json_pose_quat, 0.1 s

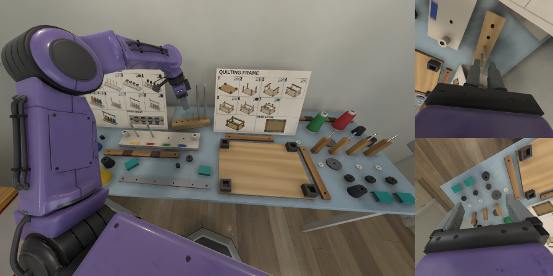R 490 -462 1061, 0 0 -100, 0 100 0, 94. L 607 298 938, 10 -14 -99, 80 60 0, 21. Base. Camera 123 25 1342, 61 21 -76, 32 -95 0
{"right": {"position": [0.490, -0.462, 1.061], "rotation": [0.000, 0.000, -1.000, 0.000], "gripper": 0.094}, "left": {"position": [0.607, 0.298, 0.938], "rotation": [0.075, 0.446, 0.891, -0.040], "gripper": 0.021}, "base": [0.000, 0.000, 0.000]}

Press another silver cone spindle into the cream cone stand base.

{"left": {"position": [0.607, 0.298, 0.936]}}
